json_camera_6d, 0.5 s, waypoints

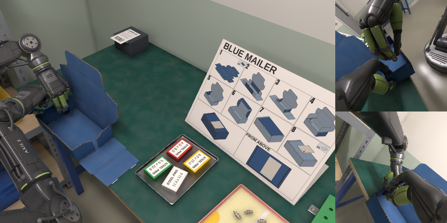R -397 -14 893, 9 36 93, 12 -93 35, 5, tips 15 36 125, 24 55 126, 7 57 126, -10 40 66, -21 39 59. L -378 -12 980, 0 73 68, -73 -47 50, 3, tips 15 -41 122, 20 -59 126, 6 -59 123, -10 -43 56, -22 -41 51. Base. Camera 1506, 0 -73 -69
{"right": {"position": [-0.397, -0.014, 0.893], "rotation": [-0.988, -0.080, 0.130, 0.122, -0.928, 0.351], "gripper": 0.005, "thumb": [0.015, 0.036, 0.125], "index": [0.024, 0.055, 0.126], "middle": [0.007, 0.057, 0.126], "ring": [-0.010, 0.040, 0.066], "little": [-0.021, 0.039, 0.059]}, "left": {"position": [-0.378, -0.012, 0.980], "rotation": [-0.681, 0.499, -0.535, -0.732, -0.467, 0.496], "gripper": 0.003, "thumb": [0.015, -0.041, 0.122], "index": [0.020, -0.059, 0.126], "middle": [0.006, -0.059, 0.123], "ring": [-0.010, -0.043, 0.056], "little": [-0.022, -0.041, 0.051]}, "base": [0.000, 0.000, 0.000]}

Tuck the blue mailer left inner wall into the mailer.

{"right": {"position": [-0.409, -0.018, 0.904], "rotation": [-0.981, -0.128, 0.148, 0.169, -0.936, 0.309], "gripper": 0.000, "thumb": [0.016, 0.048, 0.122], "index": [0.023, 0.047, 0.124], "middle": [0.006, 0.048, 0.123], "ring": [-0.010, 0.040, 0.065], "little": [-0.021, 0.039, 0.059]}, "left": {"position": [-0.378, -0.012, 0.981], "rotation": [-0.681, 0.500, -0.535, -0.732, -0.469, 0.494], "gripper": 0.001, "thumb": [0.020, -0.071, 0.107], "index": [0.020, -0.038, 0.117], "middle": [0.006, -0.048, 0.117], "ring": [-0.010, -0.043, 0.056], "little": [-0.022, -0.042, 0.052]}, "base": [0.000, 0.000, -0.001]}
